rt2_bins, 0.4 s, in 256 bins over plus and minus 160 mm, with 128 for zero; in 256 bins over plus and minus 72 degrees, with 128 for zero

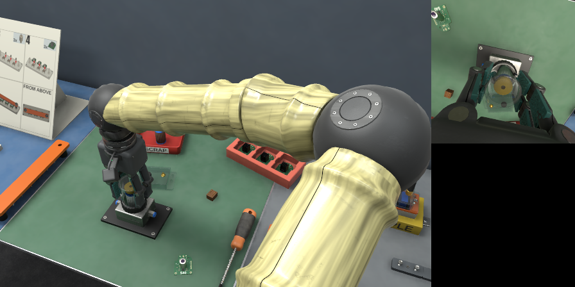R 735 -80 910, 1 0 -100, 33 94 0, 47. Camera 156 -339 1613, 72 9 -68, 12 -99 -1

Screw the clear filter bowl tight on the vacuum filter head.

0 128 128 128 129 128 89 168
